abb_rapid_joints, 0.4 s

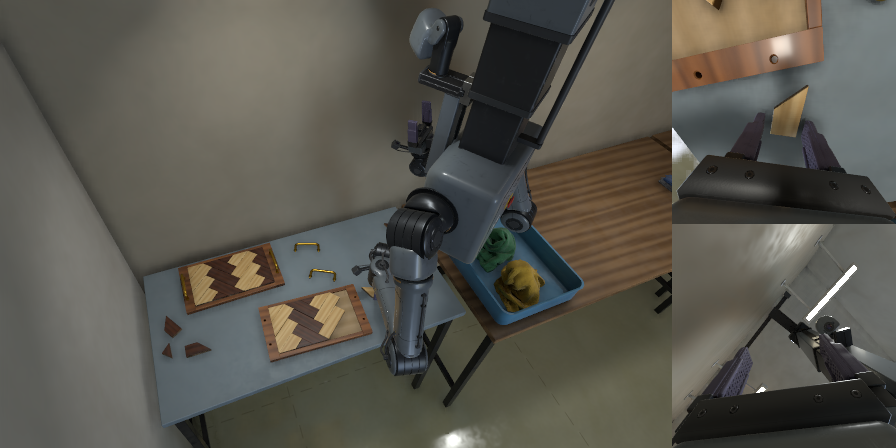R joints -35 7 0 138 -2 66 -1, 267 -229 557, 17 13 98, -8 99 -12, 94. L joints -21 22 -42 118 -23 -87 -79, 166 77 33, 0 0 -100, 52 -85 0, 52. Torso joints 513. Camera -140 854 1305, 36 -56 -75, -82 -57 4
T_ROB_R: MoveAbsJ [-34.5,7.4,0.5,138.3,-2.1,66.3,-1.2], vmax, fine, tool0;
T_ROB_R: g_MoveTo 94.0;
T_ROB_L: MoveAbsJ [-21.1,22.3,-42.4,118.0,-23.1,-87.4,-78.7], vmax, fine, tool0;
T_ROB_L: g_MoveTo 52.2;
Set_torso [512.8];

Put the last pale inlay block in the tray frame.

T_ROB_L: MoveAbsJ [-20.4,22.2,-42.9,117.0,-23.0,-86.9,-78.3], vmax, fine, tool0;
